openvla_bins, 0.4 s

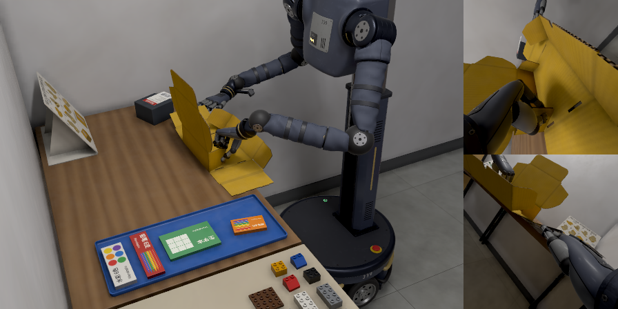R -82 -138 2111, -31 95 4, -52 -14 -84, 28, tips 56 104 74, 27 141 100, 4 153 102, -17 145 98, -40 123 85. L -36 8 1732, -44 85 30, 50 51 -70, 0, tips 13 -32 121, 18 -44 123, 6 -46 60, -11 -43 56, -22 -42 51. Base. Camera 1733, -5 -85 -52

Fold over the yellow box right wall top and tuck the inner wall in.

115 101 77 144 109 102 76 128 128 128 128 128 128 128 128 128 128 128 128 128 128 128 128 128 128 128 128 128 0 128 128 128 128 128 128 128 128 128 128 128 128 128 128 128 128 128 128
